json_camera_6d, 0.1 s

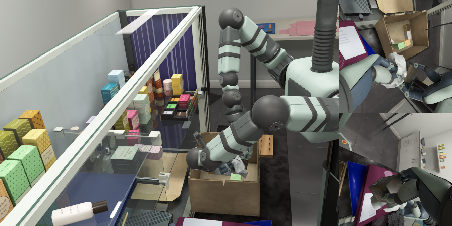R 253 148 1235, -21 91 35, 55 40 -73, 45, tips 17 11 105, 17 70 106, 3 67 106, -11 66 102. L 219 157 1205, 87 -25 42, 14 -69 -71, 0, tips 9 -38 103, 18 -41 105, 3 -44 108, -10 -38 102. Base. Camera 1093, -11 -88 -46
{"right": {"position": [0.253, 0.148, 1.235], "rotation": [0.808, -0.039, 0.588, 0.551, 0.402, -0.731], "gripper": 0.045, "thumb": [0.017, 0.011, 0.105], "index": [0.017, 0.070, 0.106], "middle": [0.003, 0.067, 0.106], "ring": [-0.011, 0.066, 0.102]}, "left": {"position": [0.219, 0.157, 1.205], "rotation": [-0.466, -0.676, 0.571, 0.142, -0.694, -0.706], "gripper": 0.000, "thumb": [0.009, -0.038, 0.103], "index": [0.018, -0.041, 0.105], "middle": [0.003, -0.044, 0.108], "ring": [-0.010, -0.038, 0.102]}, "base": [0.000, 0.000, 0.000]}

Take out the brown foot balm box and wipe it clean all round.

{"right": {"position": [0.252, 0.148, 1.234], "rotation": [0.808, -0.036, 0.587, 0.550, 0.402, -0.732], "gripper": 0.030, "thumb": [0.016, 0.046, 0.095], "index": [0.017, 0.059, 0.105], "middle": [0.004, 0.049, 0.101], "ring": [-0.011, 0.062, 0.101]}, "left": {"position": [0.219, 0.158, 1.205], "rotation": [-0.467, -0.675, 0.571, 0.140, -0.694, -0.706], "gripper": 0.000, "thumb": [0.016, -0.064, 0.089], "index": [0.015, -0.024, 0.096], "middle": [0.004, -0.029, 0.099], "ring": [-0.010, -0.038, 0.102]}, "base": [0.000, 0.000, 0.000]}
